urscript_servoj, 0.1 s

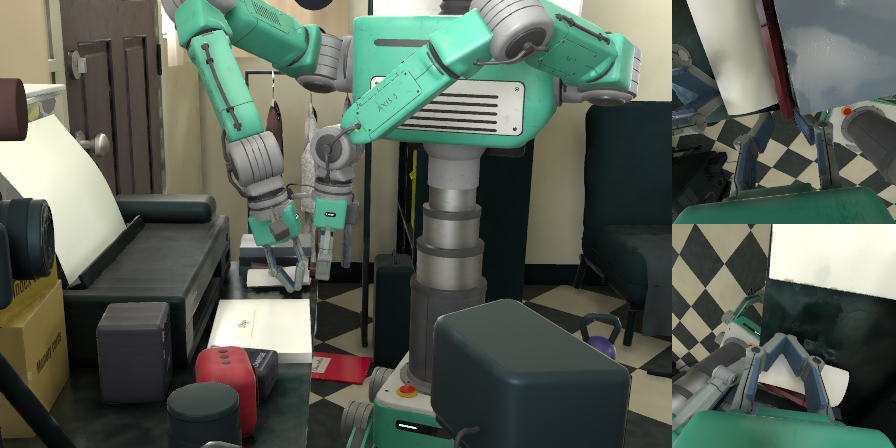R joints 116 18 32 100 -41 -34 19, 474 -151 17, -11 25 -96, 33 -90 -27, 0. L joints 109 -17 53 88 -68 -44 25, 390 -134 19, 4 -10 -99, -92 -38 0, 28. Torso joints 230. Base. Camera 1575 359 448, -90 -36 -26, -37 93 1
servoj([2.0166, 0.3078, 0.5647, 1.7531, -0.7235, -0.5990, 0.3357]) # right
rq_move(255) # right
servoj([1.9095, -0.3013, 0.9206, 1.5415, -1.1840, -0.7721, 0.4298]) # left
rq_move(195) # left
set_torso([0.230])
set_base([0.000, 0.000, 0.0000])

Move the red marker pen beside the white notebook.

servoj([2.0173, 0.3068, 0.5647, 1.7532, -0.7233, -0.5990, 0.3368]) # right
servoj([1.9196, -0.2786, 0.9097, 1.5959, -1.2542, -0.6942, 0.4935]) # left
set_base([0.000, 0.000, 0.0002])
